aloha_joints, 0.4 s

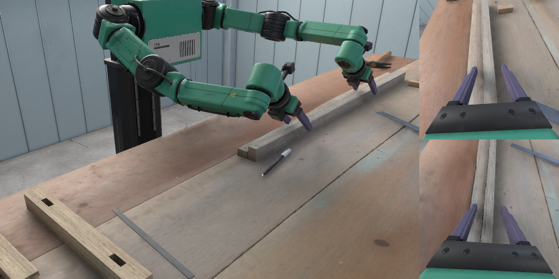R joints 61 9 -34 37 -99 82 -80, 579 28 42, 1 74 -67, 100 -1 0, 56. L joints 79 32 -71 37 -157 93 91, 582 462 42, 0 78 -63, 100 -1 0, 56. Torso joints 608. Camera 1061 -844 439, -62 67 -42, 73 68 1
[1.382, 0.560, -1.232, 0.644, -2.748, 1.617, 1.592, 0.70, 1.068, 0.164, -0.599, 0.648, -1.728, 1.426, -1.401, 0.70, 0.608]

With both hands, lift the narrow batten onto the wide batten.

[1.397, 0.559, -1.283, 0.622, -2.705, 1.594, 1.600, 0.70, 1.063, 0.158, -0.602, 0.647, -1.730, 1.416, -1.402, 0.70, 0.606]
